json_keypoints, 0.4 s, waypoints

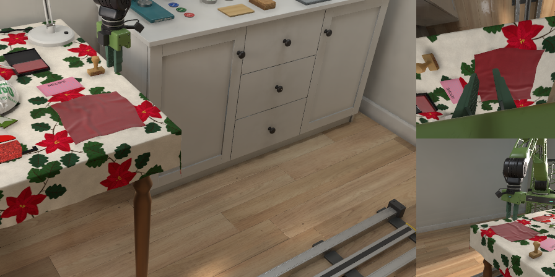R 1014 63 862, 0 0 -100, -33 -95 0, 30. Camera -146 -849 1645, 74 36 -57, 49 -87 8
{"arm": {"points": [1014.7, 63.2, 982.4, 1022.3, 86.4, 862.4, 1006.1, 39.5, 862.5]}}

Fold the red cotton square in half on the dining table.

{"arm": {"points": [1023.3, 84.0, 908.8, 1034.5, 105.6, 788.7, 1012.3, 61.2, 788.9]}}
